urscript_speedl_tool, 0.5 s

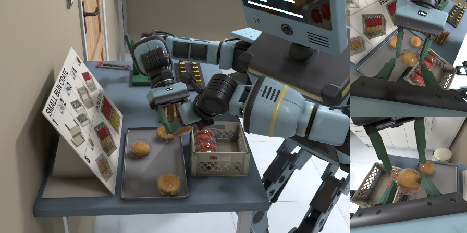R 20 624 1001, 36 67 -65, -87 0 -49, 64. L 38 593 964, -33 74 58, 87 0 49, 67. Base. Camera 756, 1 51 86, 100 -1 0

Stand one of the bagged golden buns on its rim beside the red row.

speedl(in_tool([0.000, 0.000, 0.000, 0.00, 0.00, 0.00]), a=5) # right
rq_move(113) # right
speedl(in_tool([-0.001, 0.000, 0.022, 0.00, 0.00, 0.00]), a=5) # left
rq_move(100) # left
set_base([0.000, 0.000, 0.000])
